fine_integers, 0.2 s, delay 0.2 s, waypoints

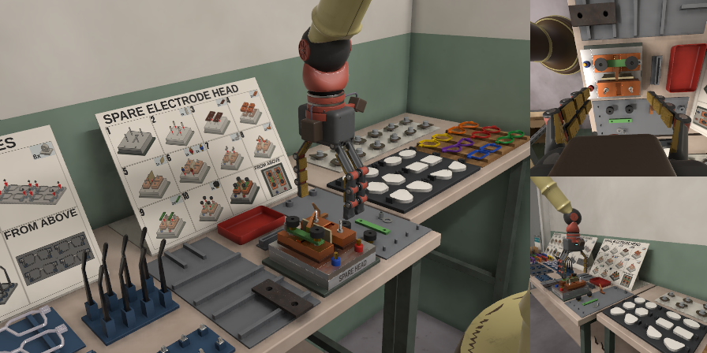R 599 66 935, 0 -1 -100, 91 42 -1, 111. Base. Camera -192 401 1342, 89 -25 -38, -29 -96 -5
59918,6632,93469,16895,26481,-106,11135,0,0,0

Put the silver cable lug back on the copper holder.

62601,1652,95469,22593,21836,-119,5968,66,-56,0
